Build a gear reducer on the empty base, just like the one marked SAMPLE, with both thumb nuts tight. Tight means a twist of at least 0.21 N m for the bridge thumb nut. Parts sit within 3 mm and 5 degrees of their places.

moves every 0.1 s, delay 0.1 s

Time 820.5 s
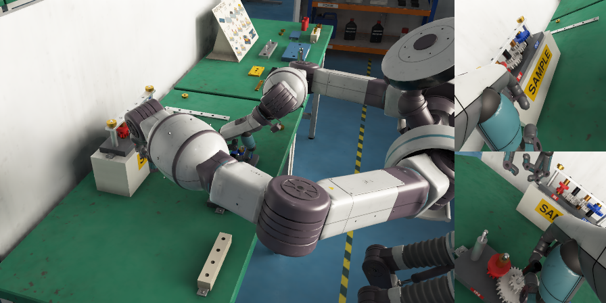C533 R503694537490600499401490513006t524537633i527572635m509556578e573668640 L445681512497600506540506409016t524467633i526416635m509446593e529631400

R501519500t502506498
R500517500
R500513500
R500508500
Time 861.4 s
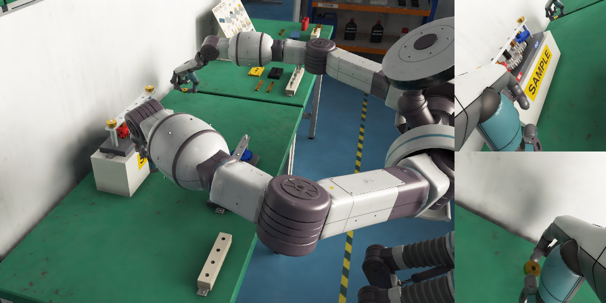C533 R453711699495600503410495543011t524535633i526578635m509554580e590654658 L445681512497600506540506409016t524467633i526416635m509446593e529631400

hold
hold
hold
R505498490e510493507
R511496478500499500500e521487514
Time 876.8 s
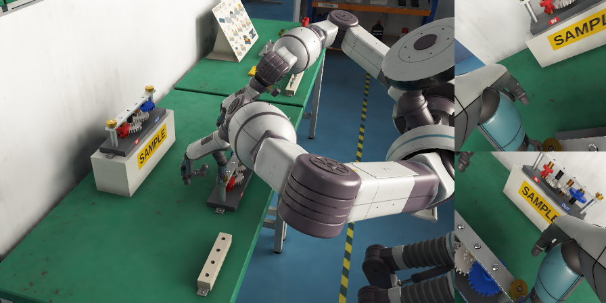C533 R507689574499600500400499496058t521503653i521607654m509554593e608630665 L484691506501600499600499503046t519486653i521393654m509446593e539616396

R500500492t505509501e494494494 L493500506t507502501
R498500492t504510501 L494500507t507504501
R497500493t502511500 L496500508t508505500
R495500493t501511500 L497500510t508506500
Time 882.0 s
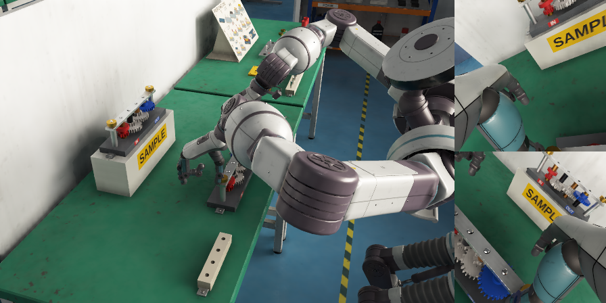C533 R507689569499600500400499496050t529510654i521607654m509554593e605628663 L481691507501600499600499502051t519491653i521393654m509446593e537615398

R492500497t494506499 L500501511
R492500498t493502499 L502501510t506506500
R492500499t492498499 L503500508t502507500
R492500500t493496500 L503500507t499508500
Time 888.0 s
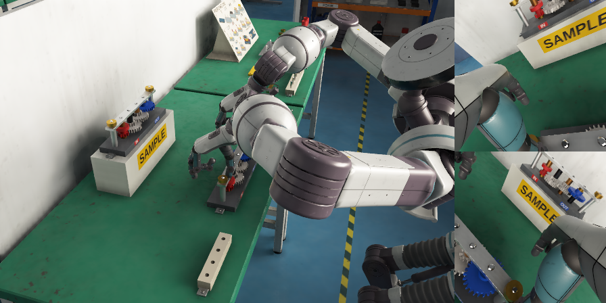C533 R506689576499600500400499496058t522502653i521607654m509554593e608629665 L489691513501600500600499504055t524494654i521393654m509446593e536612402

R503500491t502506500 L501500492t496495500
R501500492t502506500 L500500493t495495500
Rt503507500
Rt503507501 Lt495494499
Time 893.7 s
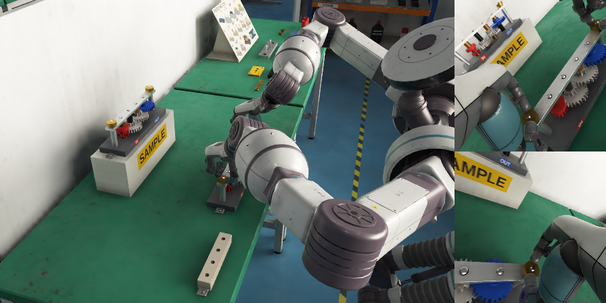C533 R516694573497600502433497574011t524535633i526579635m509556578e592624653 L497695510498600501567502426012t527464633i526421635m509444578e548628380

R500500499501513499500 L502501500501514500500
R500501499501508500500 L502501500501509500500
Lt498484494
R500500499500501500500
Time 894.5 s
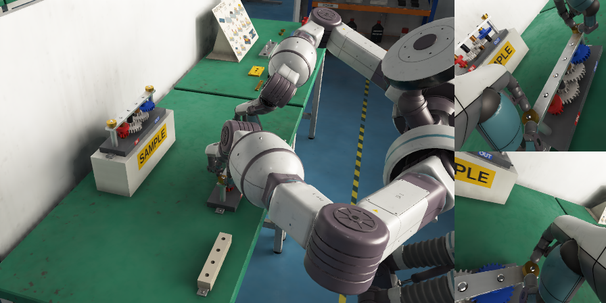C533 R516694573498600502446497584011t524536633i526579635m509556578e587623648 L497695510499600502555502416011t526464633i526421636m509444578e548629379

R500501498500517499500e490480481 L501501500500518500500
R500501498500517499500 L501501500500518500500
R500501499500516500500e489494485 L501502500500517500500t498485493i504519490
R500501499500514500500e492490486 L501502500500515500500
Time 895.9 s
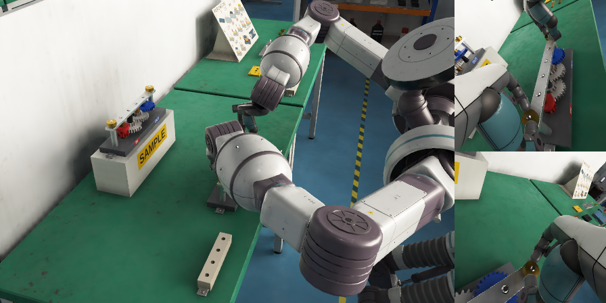C533 R516694572499600503471497596014t524534633i526581636m509556578e583615640 L497695511500600503526503403011t527464633i527421636m509444578e546632380

R500500501500469500500t500496501i500502500
R499501501500460500500t500492500i499508499m500499504e530503530
R500501502499455500500t500494500i499509499m500498508
R500500501499452501500t500498500i499506500m500498509e543513540
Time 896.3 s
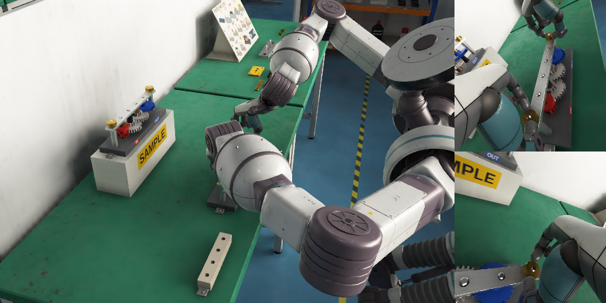C533 R516693573499600503429497570023t524528633i525587635m509555582e593616650 L497695511500600503526503403011t527464633i527421636m509444578e546632380

R500501501499451501500t500501500i500501500m500499509
R499500501499452501500m500500506e545520538
R499501502498458500500i500498500m500501504
R499500502498467501500m500501502
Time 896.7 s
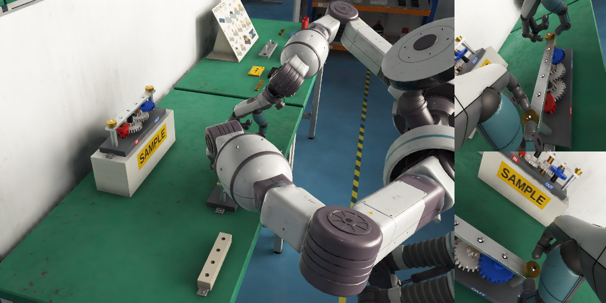C533 R515694573497600502401497513022t524528633i525588635m508554591e609623663 L497695511500600503526503403011t526464633i527421636m509444578e546632380

R499500501498481501500e518510513
Rm500500501
L501502499
hold
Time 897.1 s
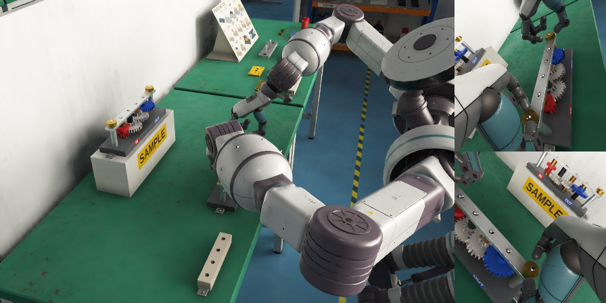C533 R515694573496600501400496496022t524529633i525587635m508554593e613625666 L497695511500600503526503403011t526464633i527421636m509444578e546632380

hold
hold
hold
R501501499
hold
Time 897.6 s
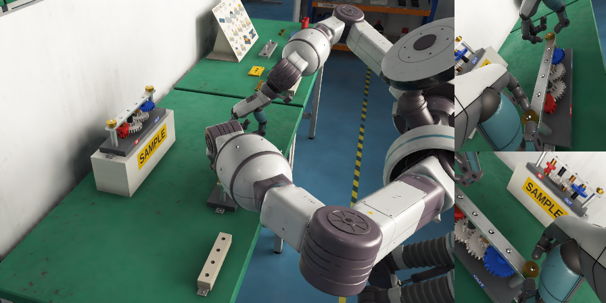C533 R515694573496600500400496496022t524529633i525587635m508554593e613625667 L497695511500600503526503403011t526464633i527421636m509444578e546632380

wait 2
Rt500503500i500497500
R500501500t500507500i501493500
Rt500510500i501490500 Lt495485493i503520489
Rt500510500i501489500
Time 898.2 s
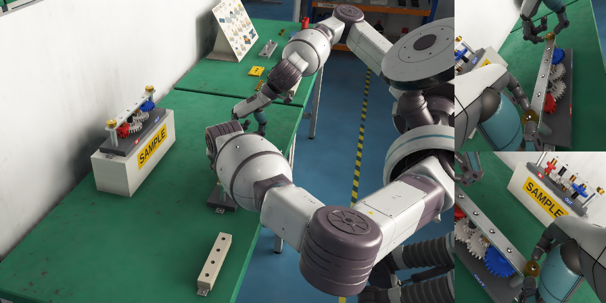C533 R515694573496600500400496497013t524534634i526582635m508554593e613625667 L497695511500600503525503403011t526464633i526421636m509444578e546632380

Rt500499500i500500499
Rt501502497i501494496m500500498
Rt502509494i503488493m500499496
Rt502514493i503484492
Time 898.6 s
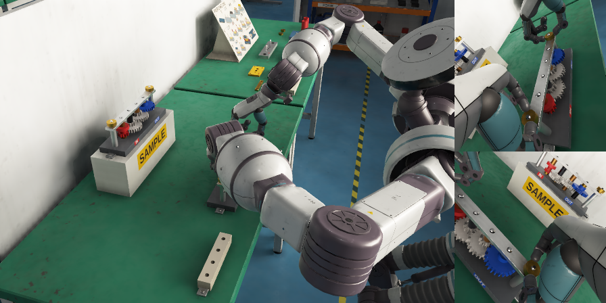C533 R515694573496600500400496497012t524535632i526580634m509554591e613626667 L497695511500600503526503403011t526464633i526421636m509444578e546632380

Rm500500496
Rt501516494i502483493m500500496
Ri503483493m500500496
R500499500500501500500m500500496
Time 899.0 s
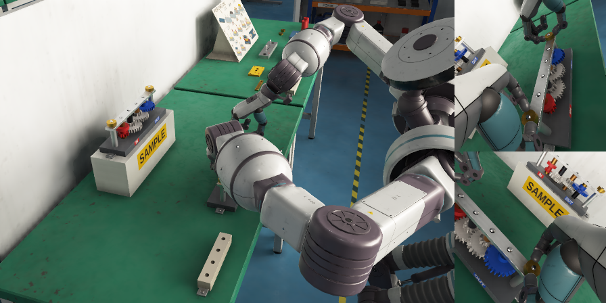C533 R515694573496600500400496497011t524535632i526579634m509554586e613626667 L497695511500600503526503403011t526464633i526421636m509444578e546632380

R500499500500507500500m500500496
R501499500500515500500
R501499499500521500500i503483492m500500496
R501500499500524500500e481488485
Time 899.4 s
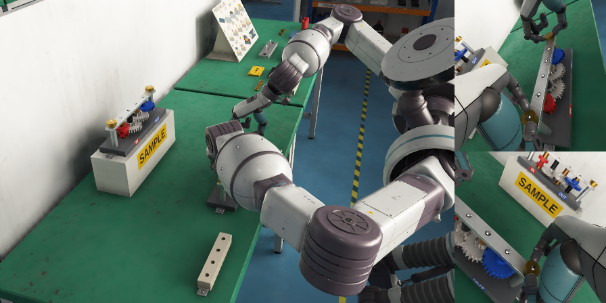C533 R515694573497600500401497510011t523536633i526579635m509554582e611625665 L497695511500600503526503403011t526464633i526421636m509444578e546632380

R501500499500525500500
R501500499501525500500m500502499
R501500499501525500500e477488481
R501500499501524500500
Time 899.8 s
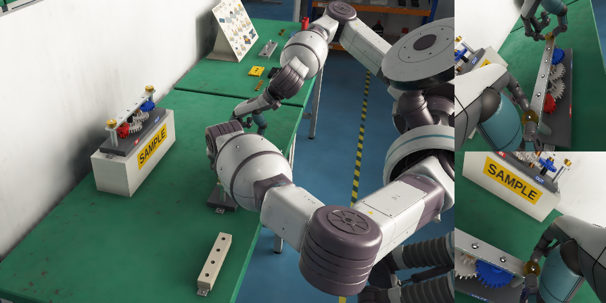C533 R516694573497600501410497543011t523536633i526579635m509555579e603621660 L497695511500600503526503403012t526464633i526421636m509444578e546632380

R501500499501519500500
R501500499501510500500
hold
hold
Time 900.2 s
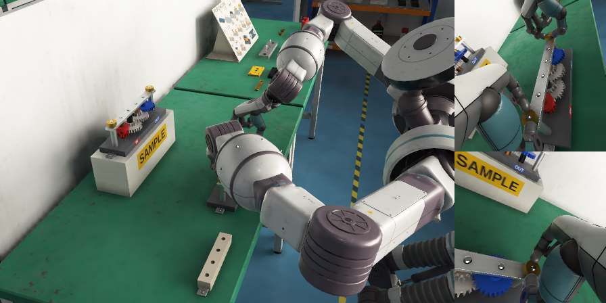C533 R516694573497600502421497561011t523536633i526579635m509556579e597618654 L497695511500600503525503403012t526464633i526421636m509444578e546632380

R501500500500507499500
R501500499500514500500e488493487
R500500499500517500500
R500500499501517500500 Lt494485493
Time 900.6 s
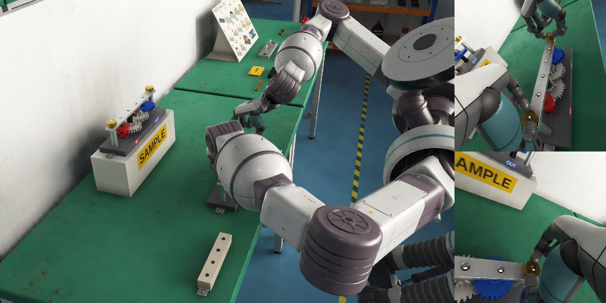C533 R516694573497600502429497570011t523536633i526579635m509556579e594617652 L497695511500600503526503403012t526464633i526421636m509444578e546632380

R501500499501516499500
R501500499500514500500
R500500499500508500500t504516493
hold
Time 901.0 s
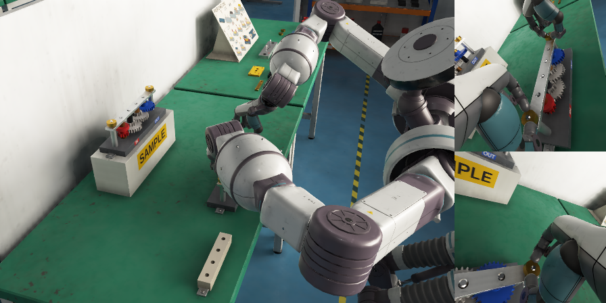C533 R516694573498600502444497583011t523536633i526579635m509556579e589616647 L497695511500600503526503403011t525464633i526421636m509444578e546632380

hold
R500500499500507500500
R500499499500513500500e490495487
R500500499500517500500
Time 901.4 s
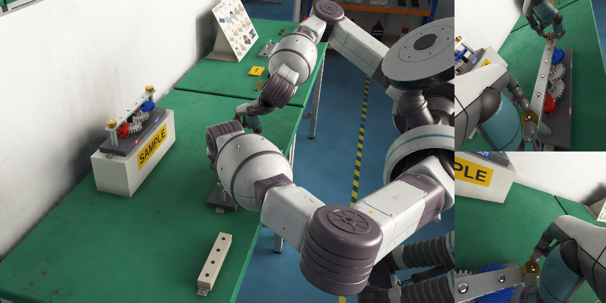C533 R516694573498600502450497587012t524536633i526579635m509556579e588616645 L497695511500600503526503403011t525464633i526421636m509444578e546632380

R500500498501517500500
R500500499501516500500
R500500499500514500500
R500500499500509500500
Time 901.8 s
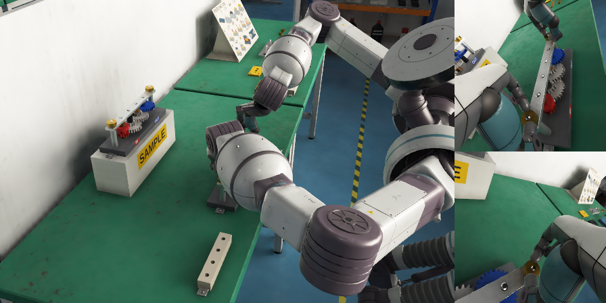C533 R516694573498600502472497596011t523536633i526579635m509556579e582616640 L497695511500600503526503403011t525464633i526421636m509444578e546632380

hold
hold
R500500499500505500500 L500502499500507500500
R500500499500511500500e495490488 L500502499500513500500
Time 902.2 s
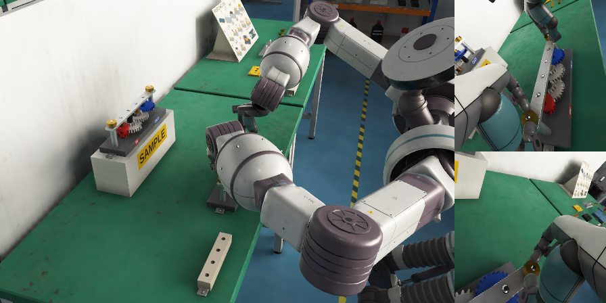C533 R517694572499600502476497597011t523536633i526579635m509556579e582616639 L497695511500600503525503403011t525464633i526421636m509444578e546632380

R500500499500515500500e495481482 L500502499500516500500
R500500499501515500500 L500502499500515500500
R500500499500513500500 L500502499499514500500
R500500499500511499500 L501502500499513500500i505521488
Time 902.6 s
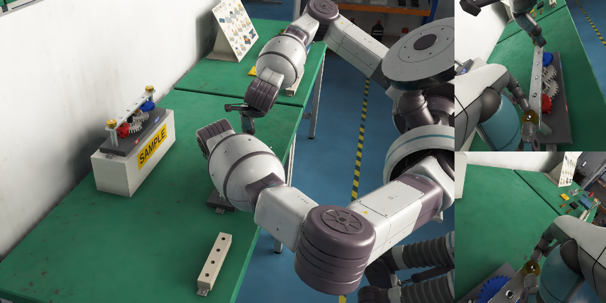C533 R517694572499600503495497600011t523536633i526579635m509556579e580611634 L497695511500600503507503400011t522464633i526421636m509444578e544633382

R500500499500508500500 Lt498486495
L501503499500504499500
R500500499500501500500 Lt499485494i495516491
hold
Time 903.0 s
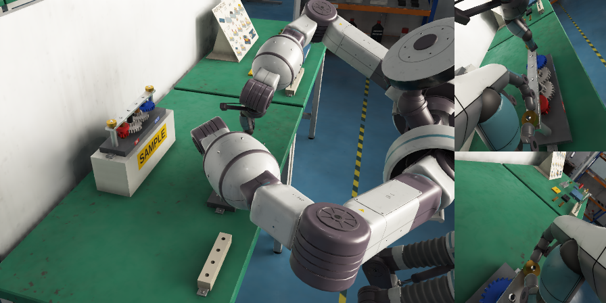C533 R517694572499600503503497600011t523536633i526579635m509556579e578612633 L497695511501600503498503400010t520464633i536424635m509444578e543633383

Lt503486494
Rt502508497i502491496 L494503499t504493498i501509496
R499499499t499500500i500499500 Lt504500500i507503499
Rt499499500i500501500 L494502499t502501500i506502499
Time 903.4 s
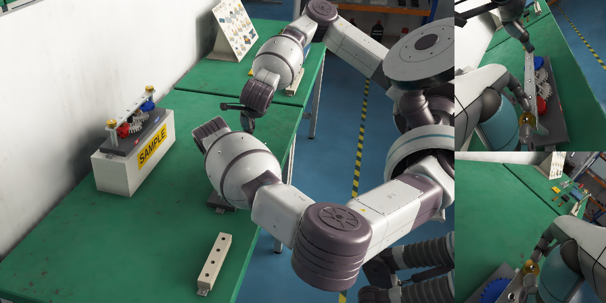C533 R517694572500600502503498600012t524536633i526579635m509556579e578612633 L498694511501600502496502400011t517464633i529422636m509444578e543633383

R499498500 Lt500502500i503501500
R500498500500494500500t500499499i500500499e504495501 L499501499500494500500i501500500
R500499500500484500500t500498500i500500499 L499501499500483500500t500502500i500498500m500500501
R500500500500474500500t500494502i500505500m500500501 L500500498500474500500t502505500i499492500m500501505
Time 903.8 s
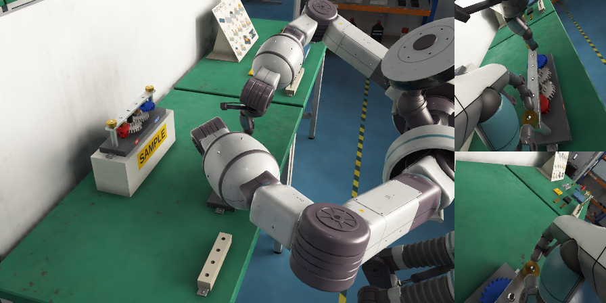C533 R516694572500600503494497600015t523534633i526582635m509556579e580611634 L497695511501600502506502400013t518466633i534421636m509444578e544632382

R500500501500469500500t500493501i499507500m500499506e518498520 L501500499500469501500t504507500i495488499m500501507e513495489
R500500501500466501500t501496500i499508500m500498509 L501500500500467501500t504505500i492489499m500500507
R500500501500466501500t501500499i499503500m500498509e525500526 L501500500500466501500t503501500i493496499m500500508
R500501501499466501500m500500507 L501500499500465501500i496501500m500500507
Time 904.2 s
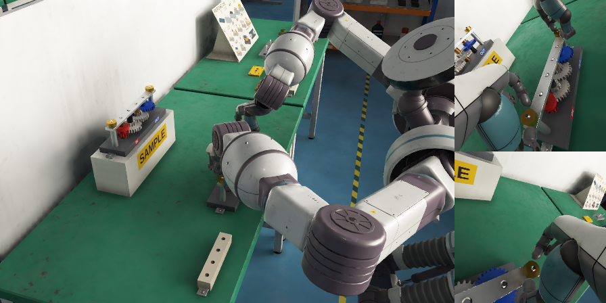C533 R516694572499600503456497590023t524528634i525589635m509554586e585610639 L497695510500600502543502410025t522472633i528410635m509445586e547631379

R499501501499466500500t500501500i500498500m500500505e529506529 L501500500500465501500t501499500m500501506e498490505
R499501501499465500500 L501500500500465501500i499502500e493493510
R499500501499462501500m500500502 L501500500499462501500
R500500502499458501500e539518536 L500500500499459501500t501500500
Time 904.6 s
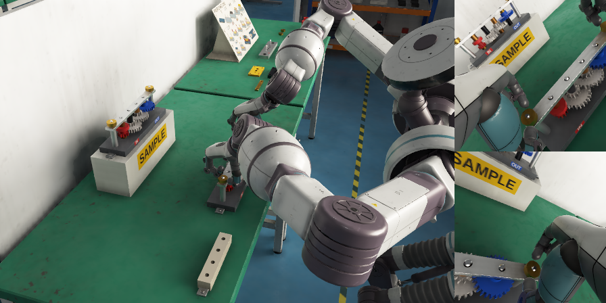C533 R516694572498600503420497559021t524529633i525588635m509554592e595612650 L498695510499600502580502441022t523471633i525412635m509446593e547627381

R500500503499457501500 L501500501499458501500e479473535
R500501502498460501500 L501500501499460501500
R499501501498467501500e529517523 L501501500498467500500
R498500501498481501500 L500500500498480500500
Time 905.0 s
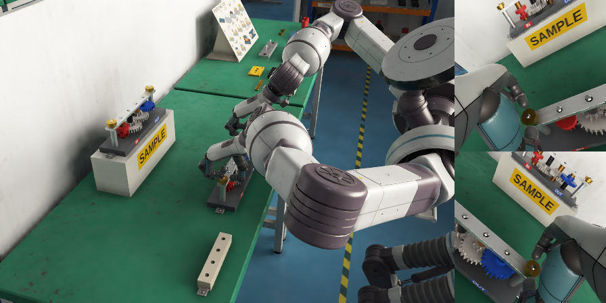C533 R516694573497600501400497502021t524529633i525587635m509554593e612621664 L498695510498600501600502497022t524471633i525412635m509446593e539616395

hold
R500500499499499500500
hold
hold
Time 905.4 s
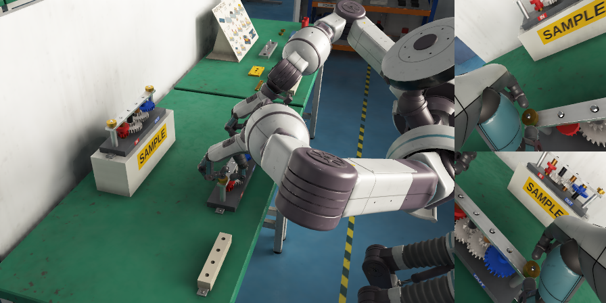C533 R515694573496600501400496496021t524529633i525587635m509554593e613621665 L498695509498600500600502504022t524471633i525412635m509446593e538614398

hold
hold
Rt500502500i500498500 L500502500t500498500i500502500
R500501500t500505500i501494500 Lt500495500i501506500
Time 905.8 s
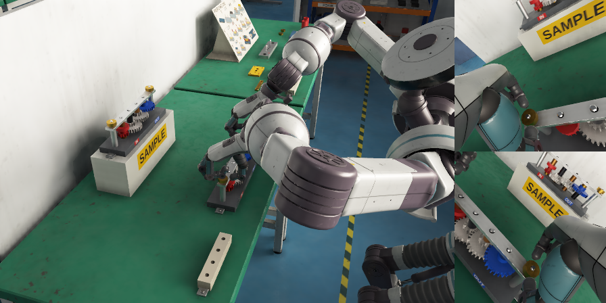C533 R515694573496600500400496496021t524529633i525587635m509554593e614621666 L498695510498600499600502504021t524471633i525413635m509446593e537614399

Rt500509500i501491500 L500502500t500491500i501509500
Rt500510500i501489500 Lt500490500i501510500
R500500500500501499500t500501500i500495500 L500501500500501500500t500492500i500503500
R500500500500503499500t501499498i501498498 L500500500500503500500t500502499i500503498
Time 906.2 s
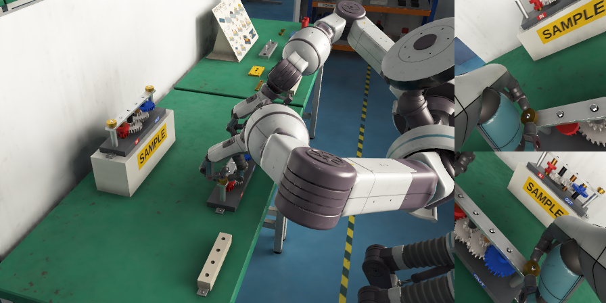C533 R515694573496600500400496496012t524535634i526580636m509554593e614622666 L498696510498600499600502504012t524464634i526419636m509446593e537614399

R500501499500510500500t501506496i502491495m500500497 L499501500500510500500t501496496i502509495m500500497
R501501500500517500500t502514493i503485492m500499496 L499501500500517500500t501489494i503516492m500501496e508516480
R501500499500521500500t502515494i503485493 L500500499500522500500t502486494i503516493
R501499499501522500500t502517494i503483493m500500496e479505490 L500500499501522500500t501484494i503517493m500500496
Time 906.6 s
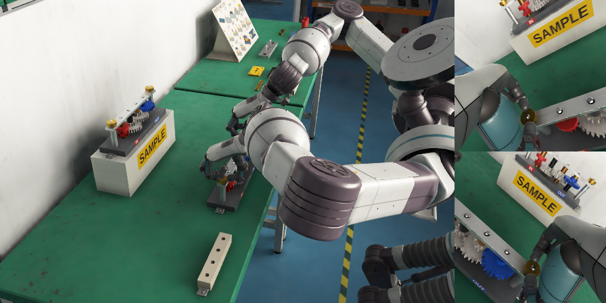C533 R515695573497600500401497512011t523535632i527579634m509554590e611621664 L498696510498600499599502488011t525465632i526420634m509446590e539616395

R501499499501521500500m500500496 L500500500501521500500m500500496
R501500500501519500500t504516494i502482492m500500496 L500500501501519500500m500500496
R501500500501512500500i502482491m500500496 L500501501501512500500m500500496
Li503517492m500500496
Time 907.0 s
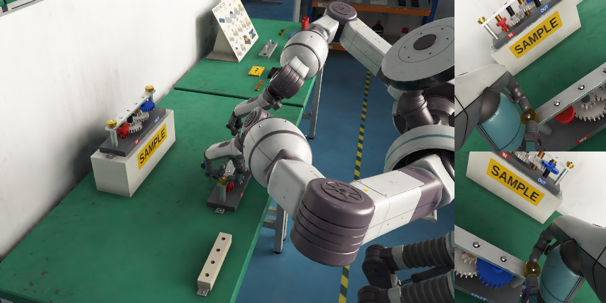C533 R515694573497600501408496539010t521536633i527579636m509554584e603621659 L497696510498600501592502460011t528464633i526421635m509446584e544623386

Rm500500496
Lm500500497
Rt506516494m500501497 L501501500
R501500500500503500500 L501501500500503500500t497484493m500499498
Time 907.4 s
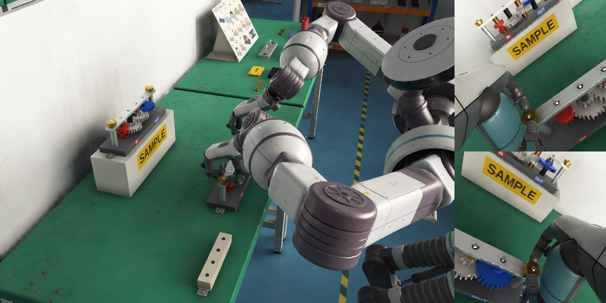C533 R516694573497600502408496539010t521536633i527579636m509554580e603621659 L497696510499600501592502460011t528464633i526421635m509446581e544623386

R501500501500507500500 L501502500500508500500
R501500500500510500500m500501499 L501502500500512500500m500498499
R501500500500512499500 L500502500500514501500
R501500500500512499500 L500502500500513501500
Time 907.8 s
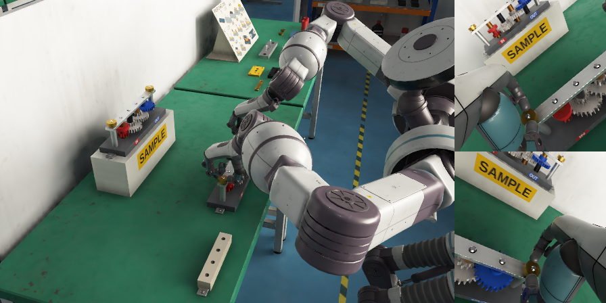C533 R516694573497600502413497549011t522536633i527579636m509555579e600620657 L497695510498600501586502449012t528464633i526421635m509444579e545625383

R501500500500510500500 L500502500500512500500
R501500500500508500500 L500502500500509500500
hold
hold
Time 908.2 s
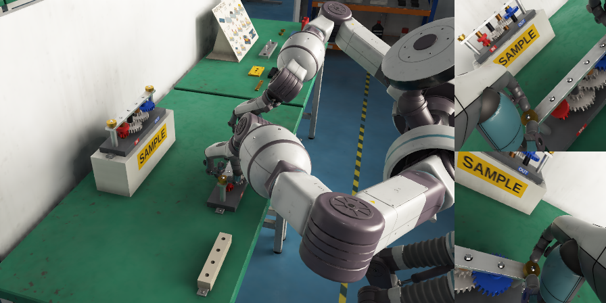C533 R516694573497600501418497558011t521536633i527579636m509555579e598620655 L497695510498600501580502440012t529465633i526421635m509444579e546626382

Rt508516493
hold
Rt506512495i502486493 Lt497488495i503514494
Rt501504499i500495498 L500501499t499496498i501505498
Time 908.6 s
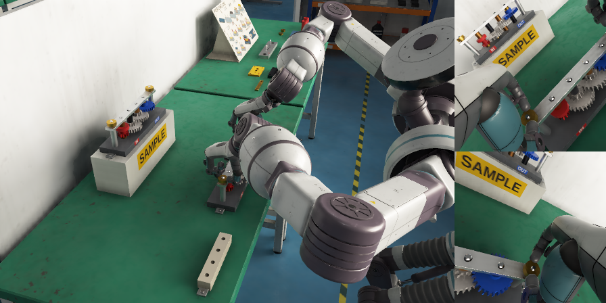C533 R516694573497600502419497558011t522536633i527579636m509555579e597620655 L497695510498600502580502440012t529465633i526421635m509444579e547626382

R500499499t499500500i500500501 Lt500501500i500500501
Rt499499500i500501500 Li500499500
R500498500t500499500 L501499499500501500500t500501500i500499500
R500496500t501498500i500501499 L501497499t500502500i500499499
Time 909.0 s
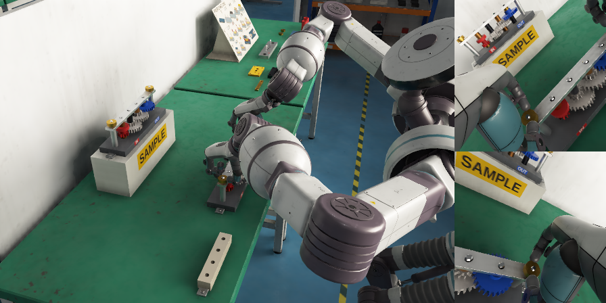C533 R516694573497600502419497558013t520534633i527581636m509555579e597619655 L497695510498600502579502439014t529466633i526419636m509444579e547626381

R500492500t501496499i500502499 L500493500t500504500i500498499
R501487500t502492501i499508499m500499504e504491499 L500487500t498507500i499493499m500501504
R502482501500499500500t502491501i498510500m500499508e507488499 L501481499500499500500t497508502i499490500m500500507
R506476502500495500500t502495500m500498509e514495508 L504475495500494500500t496505500i499493500m500500507
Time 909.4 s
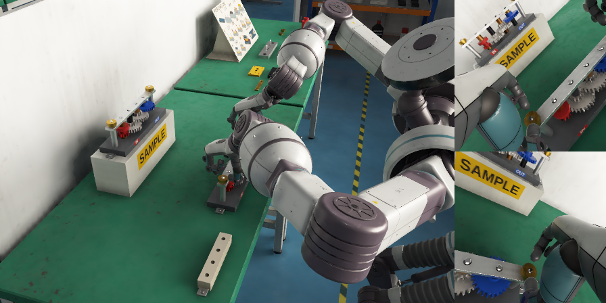C533 R516689573497600502419497558024t522527634i526588635m509554583e599616654 L497691510498600502579502439024t528472634i525412635m509445583e548625381

R512472504500490500500t502499499i499503500m500500508e519508516 L508472490500489500500m500500507
R516470506500487501500m500500506e525510520 L510469488500486501500t498500499m500501506
R517470506501486501500e527505519 L511469488500484501500m500501505
R516471505501486501500m500500502e524510518 L511470487500484501500m500501503
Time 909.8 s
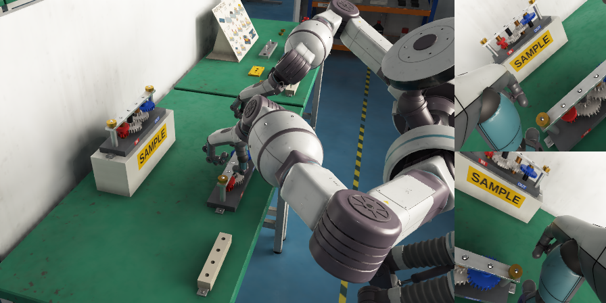C533 R521679574496600502412496547026t524526633i525591635m509554591e605618660 L500680506497600502587503451027t525474633i525409635m509445590e551623379

R514473504500487501500e521512515 L509473488500486501500m500500502
R510481503500490500500e517508512 L506480491499490501500
R506487502500494500500m500500501 L504487495499493500500
R503494501 L502493498
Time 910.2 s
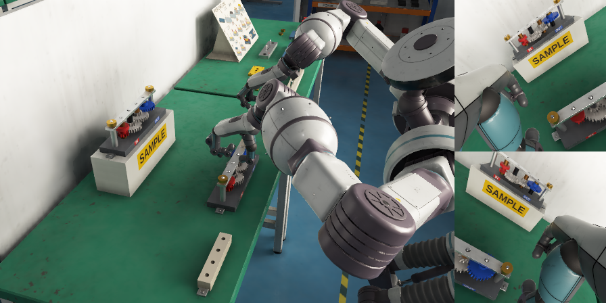C533 R526669576495600502405494532026t524526633i525591635m509554592e614621666 L503671502495600502594505467027t525474633i525409635m509446593e554619378

hold
hold
R500500500
hold
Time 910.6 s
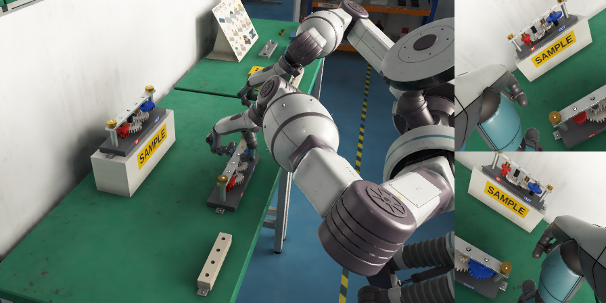C533 R526668576495600502405494531026t524526633i525591635m509554593e615621666 L504670502496600501595504469027t525474633i525409635m509446593e554618378

hold
hold
hold
hold
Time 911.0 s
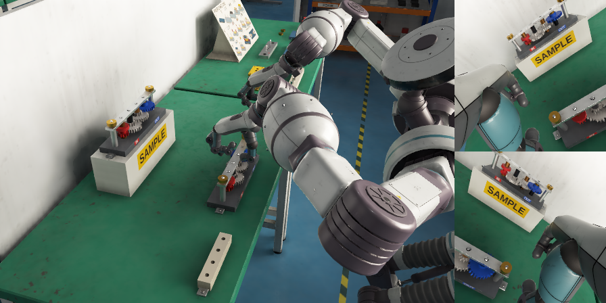C533 R526668576495600502405494531026t524526633i525591635m509554593e615621666 L504670502496600501595504469027t525474633i525409635m509446593e554618379

hold
hold
hold
hold
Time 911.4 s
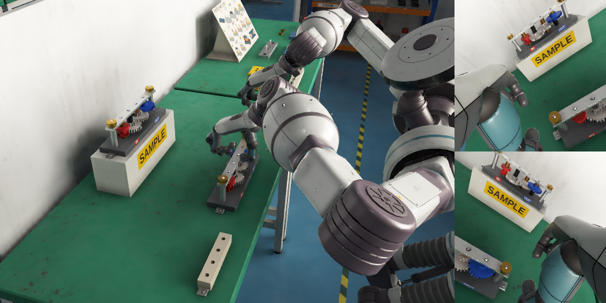C533 R526668576495600502405494531026t524526633i525591635m509554593e615621666 L504670502496600501595504469027t525474633i525409635m509446593e554618379

done
